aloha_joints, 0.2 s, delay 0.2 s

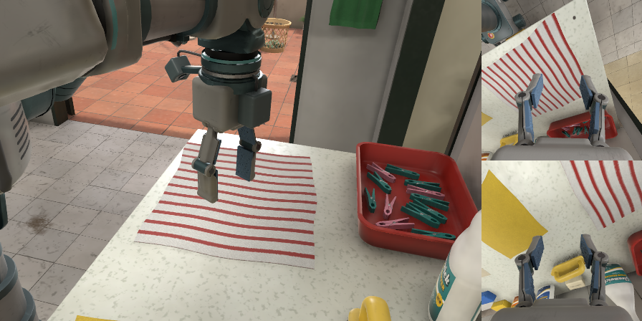R joints 123 4 -96 89 -62 87 -74, 409 89 190, 1 0 -100, 39 92 0, 56. L joints 50 116 -27 126 117 -97 -2, 258 462 191, 0 0 -100, 39 92 0, 56. Torso joints 318. Camera 544 -302 463, -25 82 -51, 95 32 5
[0.877, 2.020, -0.468, 2.194, 2.043, -1.691, -0.028, 0.58, 2.141, 0.072, -1.671, 1.550, -1.075, 1.524, -1.294, 0.58, 0.318]

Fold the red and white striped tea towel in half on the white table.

[1.076, 2.135, -0.831, 2.378, 1.939, -1.534, -0.499, 0.58, 2.206, -0.019, -1.740, 1.784, -1.034, 1.296, -0.617, 0.58, 0.318]
